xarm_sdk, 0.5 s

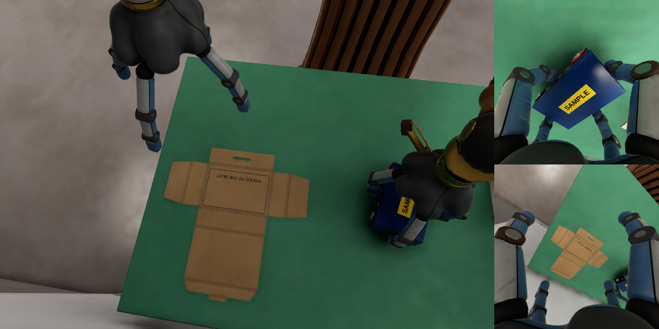R 594 -329 264, 0 0 -100, 0 100 0, 195, tips 0 -110 179, 109 0 179, 0 109 179, -109 0 179. L 591 130 45, 0 1 -100, -99 10 0, 141, tips 0 81 179, 56 -1 178, 0 -80 179, -54 -1 178. Base. Camera 861 -106 708, -35 -15 -93, -32 95 -3
right.set_servo_cartesian([594.2, -328.7, 264.3, 179.9, -0.2, 180.0])
right.set_gripper_position(850)
right.move_thumb(0.0, -109.6, 178.9)
right.move_index(109.4, 0.0, 179.0)
right.move_middle(0.0, 109.4, 179.0)
right.move_ring(-109.4, 0.0, 179.0)
left.set_servo_cartesian([590.7, 129.7, 44.8, -180.0, 0.3, -95.9])
left.set_gripper_position(614)
left.move_thumb(0.0, 80.6, 178.5)
left.move_index(55.7, -0.7, 178.4)
left.move_middle(-0.2, -80.1, 178.9)
left.move_ring(-54.2, -0.5, 177.9)
base.move(0.0, 0.0, 0.0)

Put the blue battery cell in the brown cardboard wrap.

right.set_servo_cartesian([593.6, -329.0, 264.3, 179.9, -0.1, 180.0])
left.set_servo_cartesian([593.5, 116.5, 87.8, -179.9, 0.0, -107.0])
left.set_gripper_position(551)
left.move_thumb(0.0, 49.3, 174.8)
left.move_index(19.3, -0.1, 164.7)
left.move_middle(-0.1, -36.2, 171.9)
left.move_ring(-20.1, 0.0, 165.4)
base.move(-0.1, 0.0, 0.0)
